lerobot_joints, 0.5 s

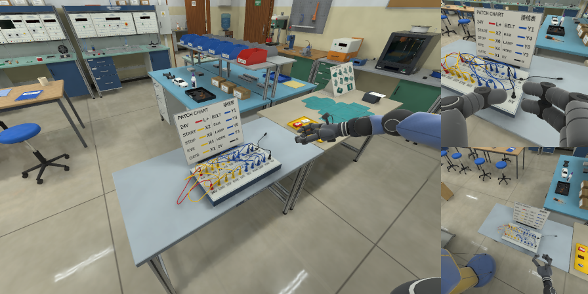R joints 33 91 -45 107 -23 20 166, 756 -552 250, 65 56 -52, 64 -77 -3, 22, tips 0 -23 158, 15 21 160, -15 21 160. Torso joints 723. Base. Head -13 38. Camera 136 -27 751, 77 -17 -62, -22 -97 0
{"j1.pos": 33.4, "j2.pos": 91.2, "j3.pos": -44.9, "j4.pos": 106.6, "j5.pos": -23.4, "j6.pos": 20.1, "j7.pos": 166.0, "grip.pos": 14, "thumb_x.pos": 0.0, "thumb_y.pos": -22.9, "thumb_z.pos": 158.1, "index_x.pos": 15.2, "index_y.pos": 21.3, "index_z.pos": 160.2, "middle_x.pos": -15.2, "middle_y.pos": 21.4, "middle_z.pos": 159.8, "t1.pos": 722.9, "forward.pos": 0.0, "left.pos": 0.0, "turn_left.pos": 0.0, "pan.pos": -12.9, "tilt.pos": 38.1}

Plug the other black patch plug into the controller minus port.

{"j1.pos": 33.4, "j2.pos": 91.0, "j3.pos": -45.0, "j4.pos": 106.3, "j5.pos": -23.4, "j6.pos": 20.2, "j7.pos": 165.9, "grip.pos": 15, "thumb_x.pos": 0.0, "thumb_y.pos": -23.0, "thumb_z.pos": 158.1, "index_x.pos": 15.2, "index_y.pos": 21.0, "index_z.pos": 160.0, "middle_x.pos": -15.2, "middle_y.pos": 22.1, "middle_z.pos": 159.9, "t1.pos": 722.9, "forward.pos": 33.2, "left.pos": -48.1, "turn_left.pos": 0.1, "pan.pos": -12.9, "tilt.pos": 38.1}
